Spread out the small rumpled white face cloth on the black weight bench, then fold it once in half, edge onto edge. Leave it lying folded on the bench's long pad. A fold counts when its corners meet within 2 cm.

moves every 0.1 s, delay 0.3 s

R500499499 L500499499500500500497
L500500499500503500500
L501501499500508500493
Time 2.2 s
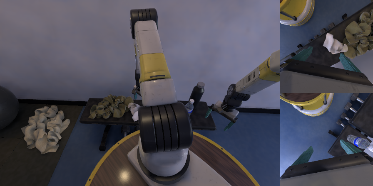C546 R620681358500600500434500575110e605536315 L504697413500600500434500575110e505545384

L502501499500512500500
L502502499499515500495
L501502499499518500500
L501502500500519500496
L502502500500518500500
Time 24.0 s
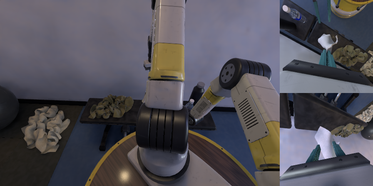C546 R543689398452553570418500443049e584567331 L524651428501600500403501475004e523517369

hold
hold
hold
hold
hold
hold
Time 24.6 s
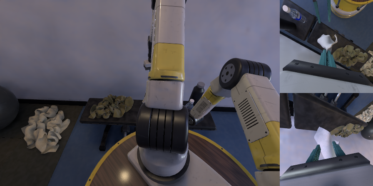C546 R543689398452553570418500443049e584567331 L524651428501600500403501475004e523517369

hold
hold
hold
hold
hold
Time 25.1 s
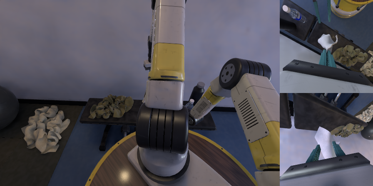C546 R543689398452553570418500443049e584567331 L524651428501600500403501475004e523517369

hold
hold
hold
hold
R487499501501501500500e488502502
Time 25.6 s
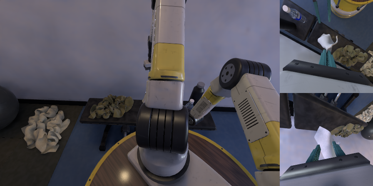C546 R543689398452553570418500443049e584567331 L524651428501600500403501475004e523517369

R474498503501501501500e479504503
R465498504502501501500
R463497505502502501500
R463498506502502501500
R465500507502502501500
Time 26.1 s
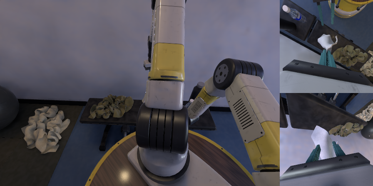C546 R536689399452552571417500444049e580568331 L524651428501600500403501475004e523517369

R472503509
R478504511501500501500
R484507513
R488510515
R490510515
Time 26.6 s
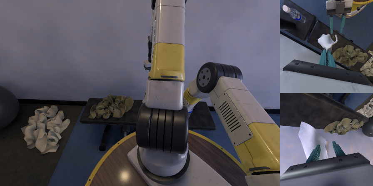C546 R518689404453549574416500446049e567572333 L524651428501600500403501475004e524517369

R491507512
R494504506
hold
R500499499
R501498499500501500460
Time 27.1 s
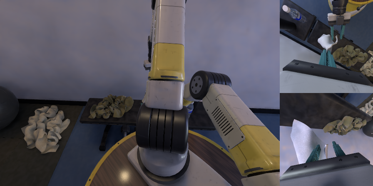C546 R511694412452548573416500446049e563580333 L524651428501600500403501475004e524517369

R501499499500501500460
R500499499500500500460
hold
R500499499500500500460
R500499499500500500476
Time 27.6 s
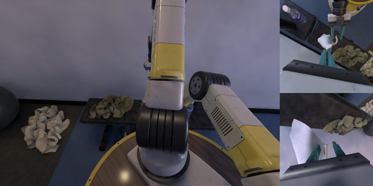C546 R511695412453549574416500446049e562580333 L524651428501600500403501475004e524517369

hold
hold
hold
hold
hold
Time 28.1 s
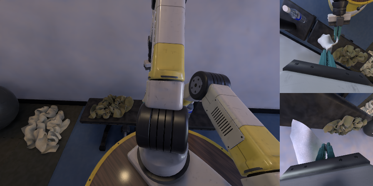C546 R511695412453549574416500446004e562580333 L524651428501600500403501475004e524517369

hold
hold
hold
R500499498
hold
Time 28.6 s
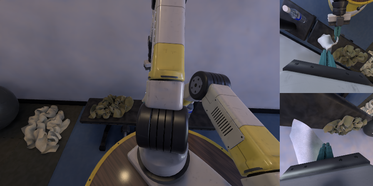C546 R511695412453549574416500446003e562580333 L524651428501600500403501475004e524517369

R500498498
hold
hold
hold
hold
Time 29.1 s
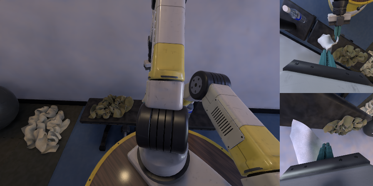C546 R511694411453549574416500446003e562580333 L524651428501600500403501475004e524517369

hold
hold
hold
hold
hold
hold
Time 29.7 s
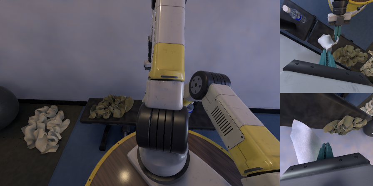C546 R511694411453549574416500446003e562580333 L524651428501600500403501475004e524517369

hold
hold
Le491502502
Le482502502
Le479502502
Le479503502
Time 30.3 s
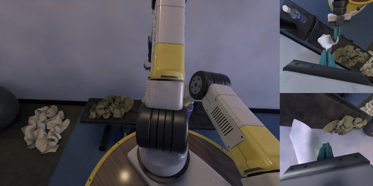C546 R511694411453549574416500446003e562580333 L524651428501600500403501475004e524517369

Le478504503
L500499498e478505503
Re504504500 Le481505502
R499500499e521508501 L500499498500500499500
Re536514500
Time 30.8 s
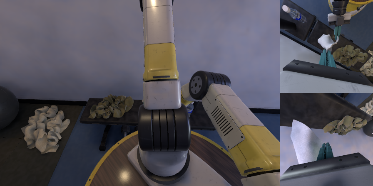C546 R511694411453549574416500446003e562580333 L524651428500600500403500475004e513517369

Re542518498 L501499499
Re541520496
Re538523494
Re536525492
Re533527490
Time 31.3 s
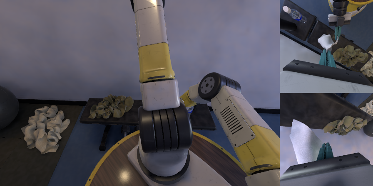C546 R511695412453549574415500447003e575585332 L524651428501600500403501475004e507518369

Re529528488
Re526529487
Re523529486
R499498498e517525487 L499499499
R497495498498502499500e503505498 L495501503501501500500
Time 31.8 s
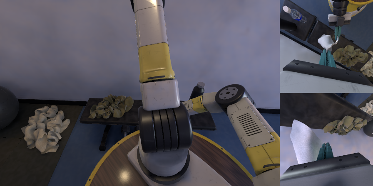C546 R511695412453549574416500446003e593597328 L524651428501600500403501475004e507518369

R494493497494505498500 L491504507502502501500
R492490496492506498500 L488507510503503501500
R491489495490507497500 L487508511503504500500
R491488495489509497500 L486508512503504500500
R490487495488510496500 L485509513504504500500
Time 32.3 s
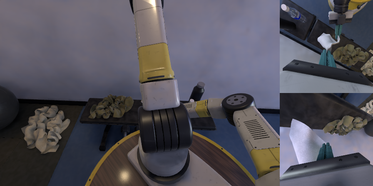C546 R510693411456552573414499449003e597602325 L522652430501600501403501477004e506519370

R490487495488509496500 L484509513504504500500
R490487495488509496500 L485510513504505501500
R490488495488509496500 L485511514504505501500e488516508
R490489494488510496500e455468498 L485512513503504500500
R489490494488510496500 L483513514504505500500
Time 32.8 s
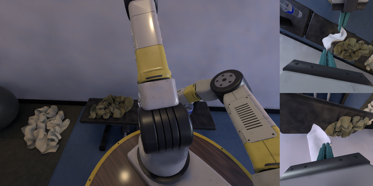C546 R505687409470568566407494464003e580579332 L514658437501600507401502485004e502525373

R489490495488510497500e460481495 L483516515504506501500
R488490495487511497500e469493496 L482518516504505501500
R488493493486511496500 L482518516504505500500
R488495492487510496500 L484517514504505500500
R490496492489509497500 L485516513504504501500
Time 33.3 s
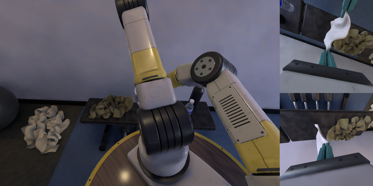C546 R499682407485583553402494482003e558563331 L505666445501599513400501494004e496533377

R492496494491507498500 L488513511503504501500
R493496495492506498500 L489510508503503500500
R494496496494505498500 L492508506503503500500
R496497496496504499500 L495505505
R498498497 L497502502
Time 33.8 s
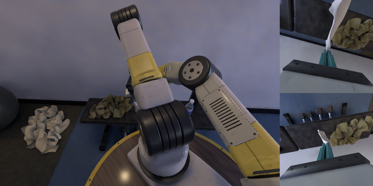C546 R493679404498594535400498500003e550568330 L497675454501598518400501503004e490544380

R499499498499501500500
hold
L500499499
hold
L500499499500501500500
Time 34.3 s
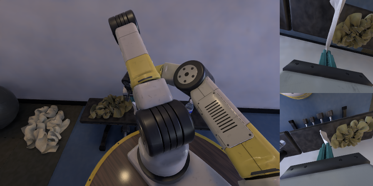C546 R491678403502596528400500506003e546571330 L494678456502598521400501505004e488548381

hold
hold
hold
hold
hold
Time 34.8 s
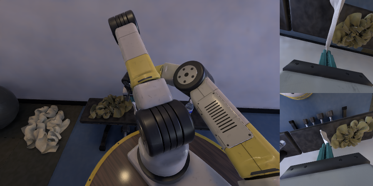C546 R491678403502596527400500506003e546571330 L494679456502598520400501506004e488548381

hold
hold
hold
hold
R509510498 L509509499
